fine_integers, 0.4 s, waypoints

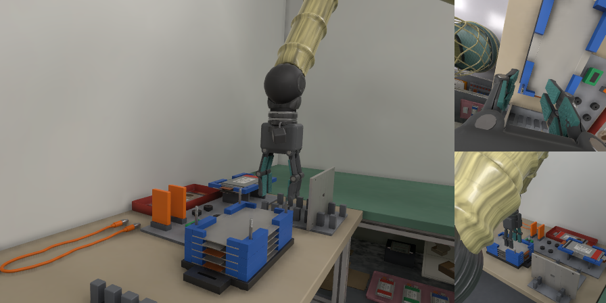R 663 -69 963, 0 0 -100, 96 -27 0, 54. Base. Camera 596 612 1130, 27 -96 -13, -96 -27 3
66270,-6908,96317,24980,19023,-74,5428,0,0,0

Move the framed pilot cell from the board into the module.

72842,-21276,98675,25065,18924,-49,11170,1,-1,4
